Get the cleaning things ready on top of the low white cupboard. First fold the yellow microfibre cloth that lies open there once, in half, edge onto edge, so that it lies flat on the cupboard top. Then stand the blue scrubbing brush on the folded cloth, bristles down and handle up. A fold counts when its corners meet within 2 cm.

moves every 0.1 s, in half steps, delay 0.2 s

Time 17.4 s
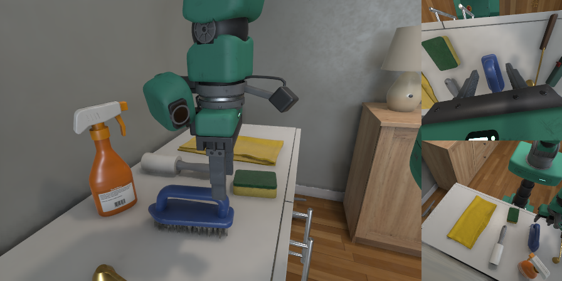C521 R501549327500600500475500403060e531433308

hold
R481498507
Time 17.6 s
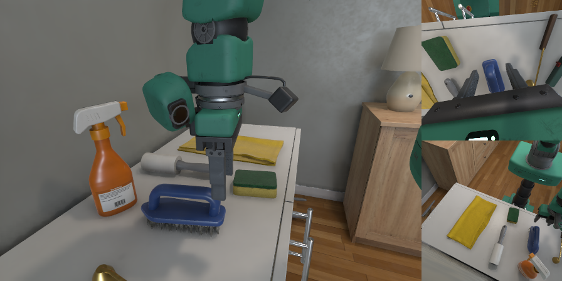C521 R501549327500600500475500403060e531433308

R459498516
R444498524500498500500
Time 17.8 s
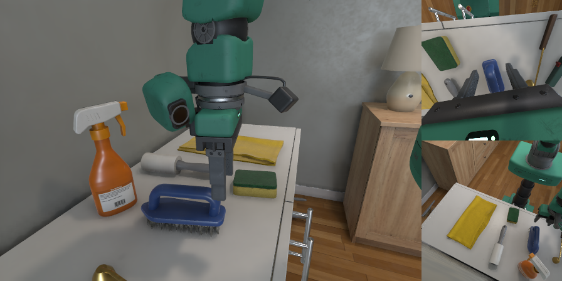C521 R500549327500600500475500403060e531433308

R435496527
R442498524
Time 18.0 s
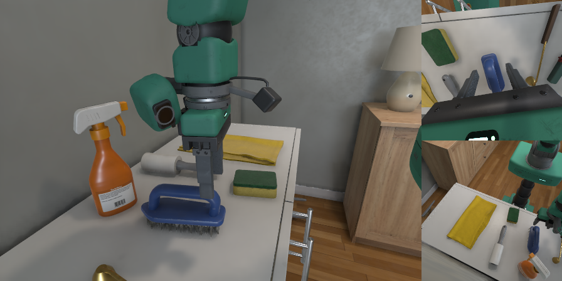C521 R495550329501600500475500403060e528435309

R455498518
R476496511
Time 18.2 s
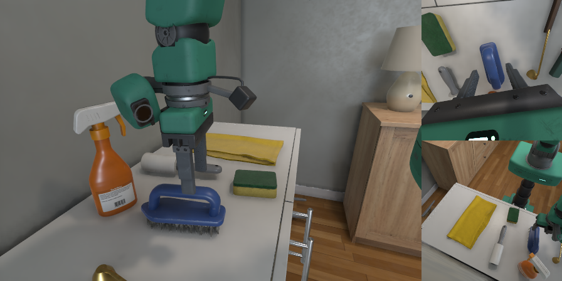C521 R488549332501600500476501403060e524437312

hold
hold
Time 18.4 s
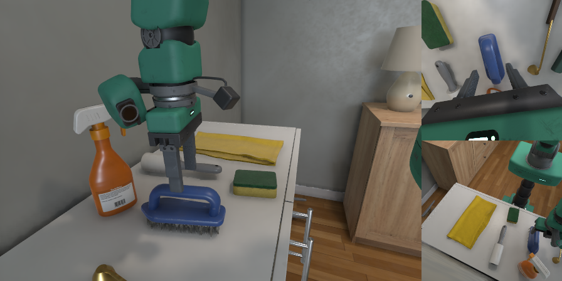C521 R484549334501600500476500403060e521439314

R496508499504500517500
R492520501506498531500
